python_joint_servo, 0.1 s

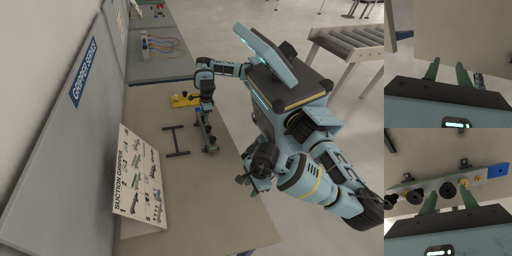R joints 109 35 -81 120 -88 98 -96, 399 -120 129, 0 0 -100, 1 -100 0, 56. L joints 123 84 -84 126 102 -103 -134, 350 394 189, 0 0 -100, 4 -100 0, 40. Torso joints 447. Base. Camera 655 698 877, -15 -69 -70, -98 21 1
right.servo_j([1.905, 0.613, -1.412, 2.089, -1.540, 1.706, -1.676])
right.gripper.move(0.056)
left.servo_j([2.151, 1.462, -1.464, 2.201, 1.774, -1.802, -2.342])
left.gripper.move(0.040)
torso.move(0.447)
base.move(0.000, 0.000, 0.000)

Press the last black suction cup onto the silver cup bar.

right.servo_j([1.928, 0.698, -1.373, 2.103, -1.494, 1.738, -1.740])
left.servo_j([2.152, 1.459, -1.464, 2.203, 1.775, -1.803, -2.337])
